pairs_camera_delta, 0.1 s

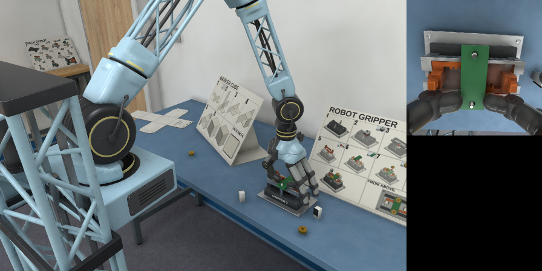R 269 161 1084, 8 90 44, 68 27 -68, 24, tips 0 -27 158, 30 95 176, 0 21 160, -30 97 176. Base. Camera 717, -6 -89 -44

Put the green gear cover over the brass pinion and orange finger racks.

position x=+0 y=+0 z=+0 grip=-15 thumb thumb_x=+0 thumb_y=+6 thumb_z=-3 index index_x=+0 index_y=+0 index_z=+0 middle middle_x=+0 middle_y=-8 middle_z=-3 ring ring_x=+0 ring_y=+0 ring_z=+0 | base forward=+0 left=+0 turn_left=+0.0
